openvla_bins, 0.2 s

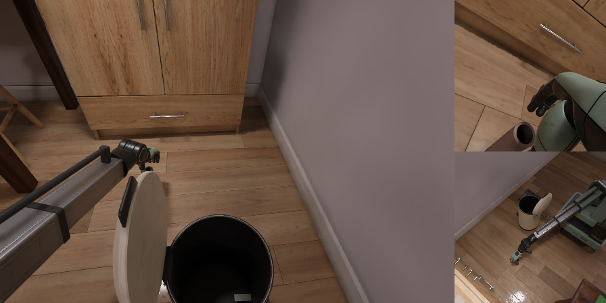R -327 66 959, -7 71 70, 6 -70 72, 65, tips 15 9 124, 21 87 126, 4 89 125, -12 87 122. Camera 900, 7 -71 -70

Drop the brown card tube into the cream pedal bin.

127 138 138 128 128 128 165 128 131 128 128 126 128 128 128 128 128 126 128
